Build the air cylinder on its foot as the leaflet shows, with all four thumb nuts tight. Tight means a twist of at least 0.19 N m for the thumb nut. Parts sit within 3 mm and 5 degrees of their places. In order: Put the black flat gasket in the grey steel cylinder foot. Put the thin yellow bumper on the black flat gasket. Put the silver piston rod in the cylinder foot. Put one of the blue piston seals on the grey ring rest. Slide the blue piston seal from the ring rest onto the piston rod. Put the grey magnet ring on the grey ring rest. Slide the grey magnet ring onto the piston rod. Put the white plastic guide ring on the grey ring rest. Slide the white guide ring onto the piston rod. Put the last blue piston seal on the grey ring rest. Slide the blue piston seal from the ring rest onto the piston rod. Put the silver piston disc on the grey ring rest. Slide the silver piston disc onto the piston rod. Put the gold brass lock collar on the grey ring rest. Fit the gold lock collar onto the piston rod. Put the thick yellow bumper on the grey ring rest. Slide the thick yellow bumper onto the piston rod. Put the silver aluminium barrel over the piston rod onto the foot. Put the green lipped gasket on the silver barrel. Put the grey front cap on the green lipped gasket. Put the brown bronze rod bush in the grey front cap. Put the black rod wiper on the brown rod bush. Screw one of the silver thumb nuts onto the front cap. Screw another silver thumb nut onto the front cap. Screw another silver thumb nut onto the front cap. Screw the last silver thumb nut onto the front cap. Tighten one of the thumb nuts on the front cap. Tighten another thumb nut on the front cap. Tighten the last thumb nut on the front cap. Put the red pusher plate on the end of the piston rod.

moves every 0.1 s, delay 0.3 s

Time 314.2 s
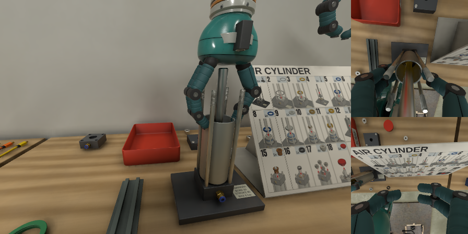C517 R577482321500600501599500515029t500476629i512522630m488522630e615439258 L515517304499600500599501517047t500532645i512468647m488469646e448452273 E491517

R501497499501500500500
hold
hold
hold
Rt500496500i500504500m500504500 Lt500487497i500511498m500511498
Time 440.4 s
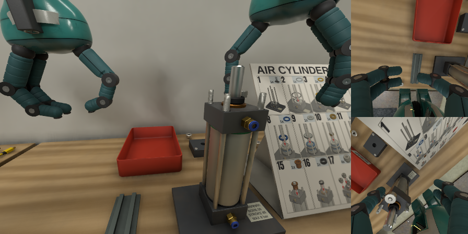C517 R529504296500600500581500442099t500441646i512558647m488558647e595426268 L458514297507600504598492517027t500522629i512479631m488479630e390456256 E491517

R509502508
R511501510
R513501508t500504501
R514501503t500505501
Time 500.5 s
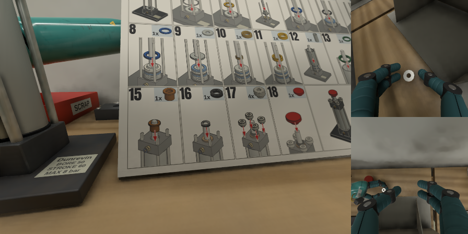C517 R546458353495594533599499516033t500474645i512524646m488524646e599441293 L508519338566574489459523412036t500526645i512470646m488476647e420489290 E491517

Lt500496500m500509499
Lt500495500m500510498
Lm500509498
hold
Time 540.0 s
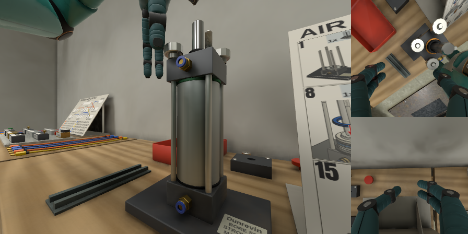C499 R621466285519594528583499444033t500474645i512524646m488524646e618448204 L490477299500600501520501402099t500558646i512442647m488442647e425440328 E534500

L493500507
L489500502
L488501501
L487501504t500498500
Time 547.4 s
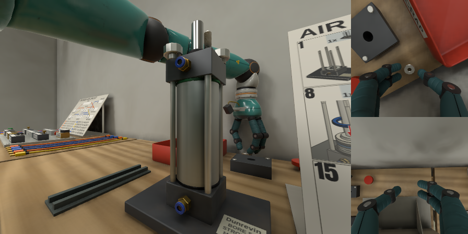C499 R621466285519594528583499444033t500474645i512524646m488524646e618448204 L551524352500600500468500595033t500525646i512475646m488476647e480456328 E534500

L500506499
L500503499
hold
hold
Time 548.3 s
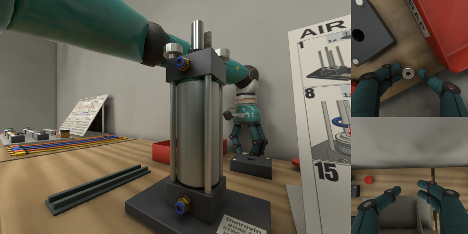C499 R621466285519594528583499444033t500474645i512524646m488524646e618448204 L550528353500600500468500595028t500523646i512478646m488478647e480457328 E534500

Lt500494500i500505500m500505500
Lt500498499i500501499m500501499
Lt500495498i500503499m500503499
Lt500492496i500506498m500505498
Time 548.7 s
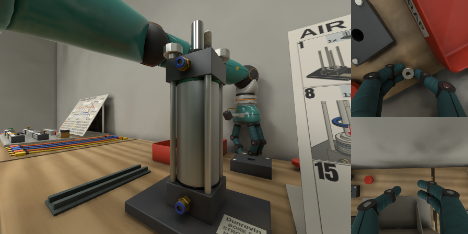C499 R621466285519594528583499444033t500474645i512524646m488524646e618448204 L550528353500600500468500595018t500517646i512482647m488483647e480457328 E534500

Lt500490496i500508498m500507498
L500499500
L500496500
L500491500
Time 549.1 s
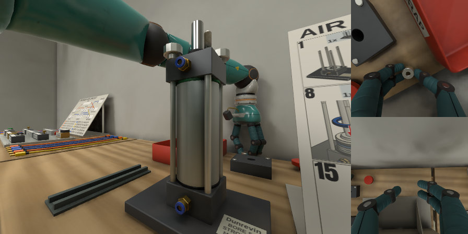C499 R621466285519594528583499444033t500474645i512524646m488524646e618448204 L550528353500600500468500595016t500516645i512482647m488483647e480457328 E534500

L499487499
L498485498
L497484496
L496483493
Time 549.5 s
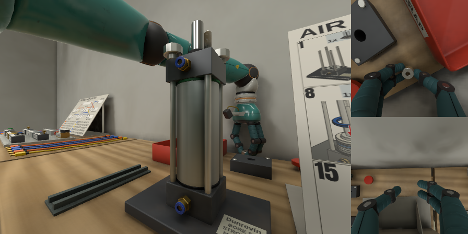C499 R621466285519594528583499444033t500474645i512524646m488524646e618448204 L550525353500600500468500595015t500515645i512482647m488484647e480456328 E534500

L494481490e492484499
L493481489
L492479488500502501500
L492477486500504501500
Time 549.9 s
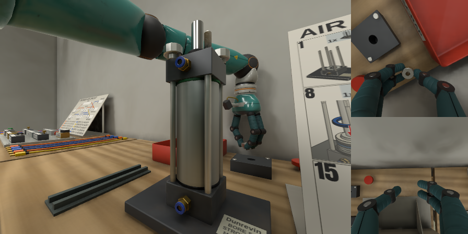C499 R621466285519594528583499444033t500474645i512524646m488524646e618448204 L549518350501600500468500595015t500515645i512482647m488484647e477450328 E534500

L490477484499506500500
L489476483499508500500
L488474482500509500500
L487474480500510500500
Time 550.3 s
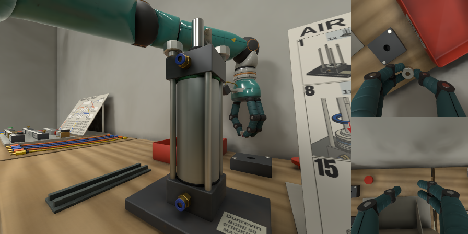C499 R621465285519594528583499444033t500474645i512524646m488524646e618448205 L546508345500600501471499596015t500515645i512482647m488484647e472443328 E534500

L485473477499512500500
L483471474499513501500
L482469471500514501500
L482468469500515500500
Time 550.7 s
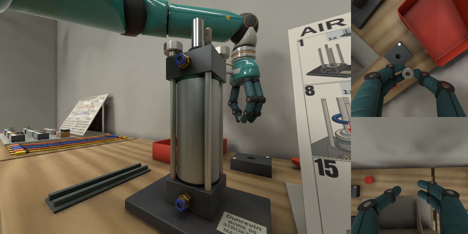C499 R621465285519594528583499444033t500474645i512524646m488524646e618448205 L540497336501600501486500599015t500515645i512482647m488484647e464437327 E534500

L480468468500516500500e482481493
L477468466499517501500
L477468465499518501500
L476470465499518501500
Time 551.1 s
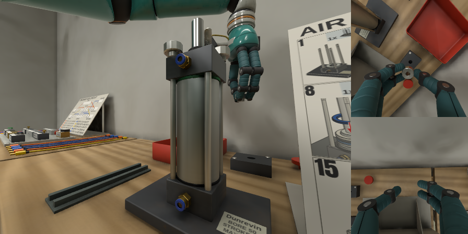C499 R621465285519594528583499444033t500474645i512524646m488524646e618448204 L532484323500600501508499600015t500515645i512482647m488484647e456429325 E534500

L476470463500517500500
L475472462500516500500
L473476463499514501500
L472482464499512501500e484489491
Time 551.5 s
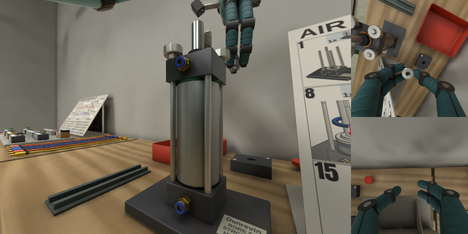C499 R621466285519594528583499444033t500474645i512524646m488524646e618448204 L521471308500600500534500594015t500515645i512482647m488484647e448424322 E534500

L474489466499508501500e486492493
L478495470t500492497i500508497e492499499
L487509481e497505504
L495521492500500500500
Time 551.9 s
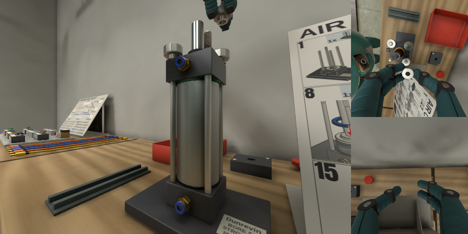C499 R621466285519594528583499444033t500474645i512524646m488524646e618448204 L510461292500600501552499586015t500515645i512482647m488484647e441420318 E534500

L500524498
L501520500
L501512500
hold
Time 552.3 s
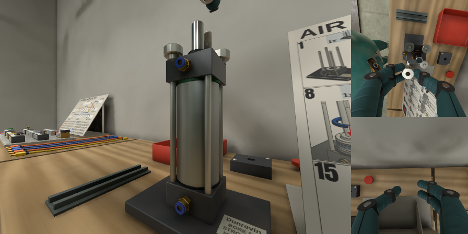C499 R621466285519594528583499444033t500474645i512524646m488524646e618448204 L505466285500600501553499585015t500516645i512482647m488484647e440422320 E534500

hold
hold
hold
hold
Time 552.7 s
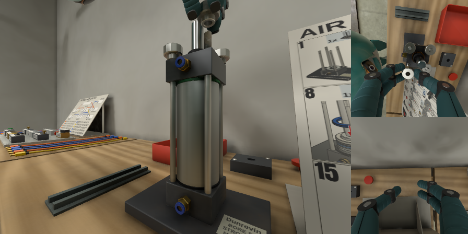C499 R621466285519594528583499444033t500474645i512524646m488524646e618448204 L505471285500600501553500585015t500516645i512482647m488484647e441423321 E534500

L499501501499501500500
L498502501
L499502500
L500502500
L501504500
L500505500
L500506500
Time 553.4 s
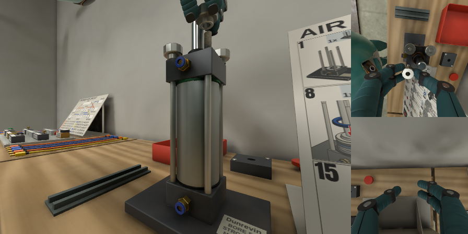C499 R621466285519594528583499444033t500474645i512524646m488524646e618448204 L505471285500600500554500584015t500516645i512482647m488484647e440424321 E534500

L500506500
L500505500
L500505500
L500506500
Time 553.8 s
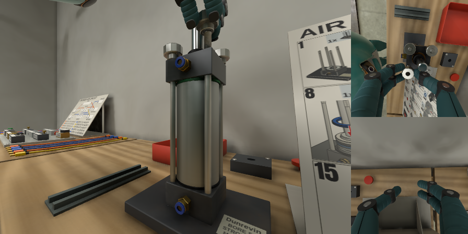C499 R621466285519594528583499444033t500474645i512524646m488524646e618448204 L505474285500600500554500584015t500516645i512482647m488484647e440425322 E534500

L500506500
L500504500
hold
hold
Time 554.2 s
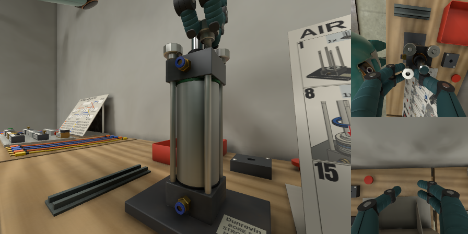C499 R621466285519594528583499444033t500474645i512524646m488524646e618448204 L505476285500600500554500584015t500516645i512482647m488484647e440426322 E534500

L499499500500515500500
L500499500500531500500
L500500500500536500500e505506504
L500500499500536500500
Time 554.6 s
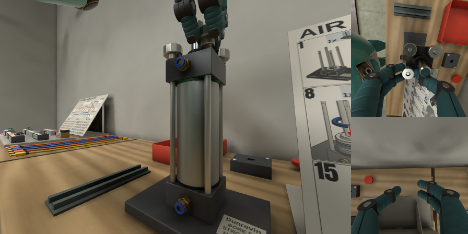C499 R621466285519594528583499444033t500474645i512524646m488524646e618448204 L505477285500600500556500583015t500516645i512483646m488484647e441426323 E534500

L500499499500537500500
L500499500500537500500
L500499499500537500500e503507505
L499499499500534500500
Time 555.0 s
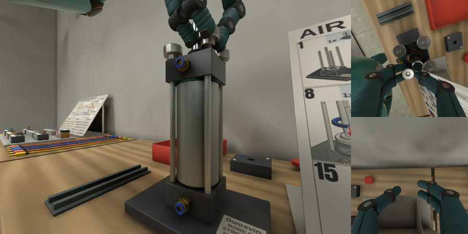C499 R621466285519594528583499444033t500474645i512524646m488524646e618448204 L505477284500600500590500543015t500516645i512483646m488485647e443430325 E534500

L499499500500521500500
hold
hold
L500500500500500500500
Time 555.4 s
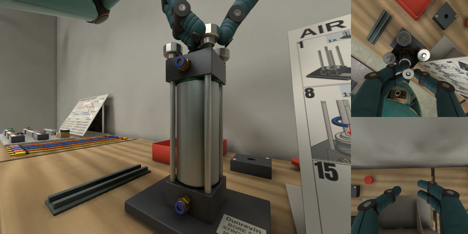C499 R621466285519594528583499444033t500474645i512524646m488524646e618448204 L505477284500600500600500493015t500516646i512484646m488485647e445432327 E534500

hold
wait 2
L500499500500498500500t500493498i500505499
L499499501500496500500t500497499i500502499m500502499
L497499501500492500500t500501500i500499500m500499500
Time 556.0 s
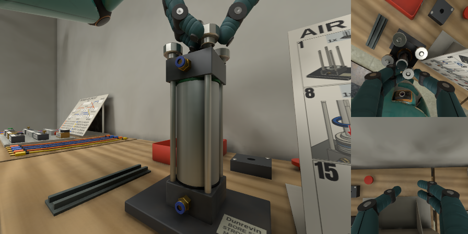C499 R621466285519594528583499444033t500474645i512524646m488524646e618448204 L505477284500600500600500490015t500516646i512484646m488485647e445432327 E534500

L493499501501489500500t500502500i500498500m500498500
L489499500501487500500t500502499i500496500m500497500
L485499500500487500500t500501499i500495500m500495500
L481500501500489501500t500505498i500490500m500490500
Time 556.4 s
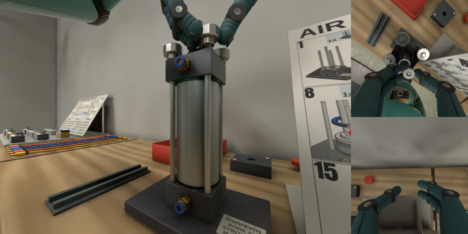C499 R621466285519594528583499444033t500474645i512524646m488524646e618448204 L504476284500600500600500501020t500520647i512483646m488484647e443432327 E534500

L478501501500492501500t500511497i500477501m500483500
L478501500500496501500t500517497i500465501m500477500
L481501498t500520496i500462499m500474500
L489500493t500520497i500475500m500475500
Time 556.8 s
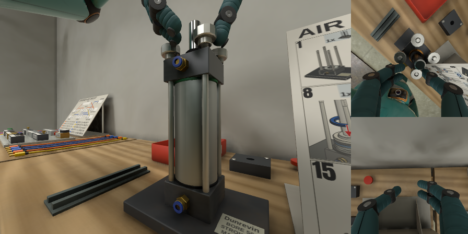C499 R621466285519594528583500444033t500474645i512524646m488524646e618448204 L498476284500600500599500517049t500540647i512476646m488474647e436431326 E534500

L497499489t500514498i500490500
L499499487m500492499
L498499489t500499501
L495500491t500493503
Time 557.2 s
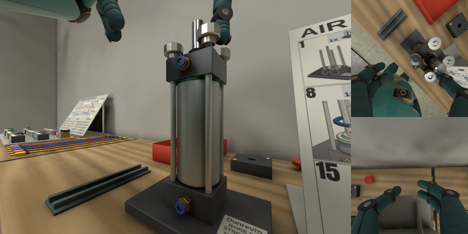C499 R621466285519594528583499444033t500474645i512524646m488524646e618448204 L494476282500600500598500518107t500566643i512440646m488445647e434431325 E534500

L492501492t500492503i500501500
L489501496t500493502
L487501501t500493501e484500497
L487501506t500493501
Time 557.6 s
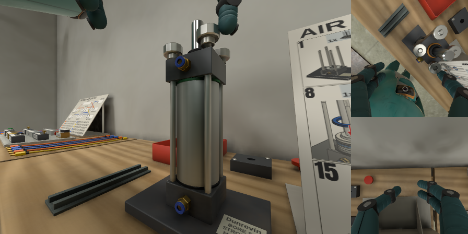C499 R621466285519594528583499444033t500474645i512524646m488524646e618448204 L492476278500600500598500518105t500564644i512441646m488442646e434430324 E534500

L488501511t500492501
L492501516t500494501
L495502518t500496501
L494501510t500501501
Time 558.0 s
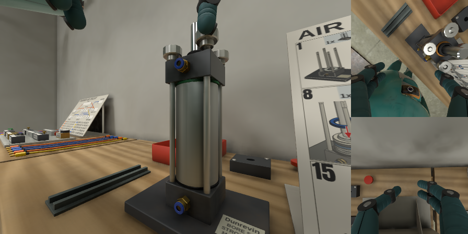C499 R621466285519594528583500444033t500474645i512524646m488524646e618448205 L487476278500600500599500515100t500559645i512442646m488442646e428431324 E534500

L493500497t500503500
L501499483t500504499
L514499476500499500500t500503499
L528499486
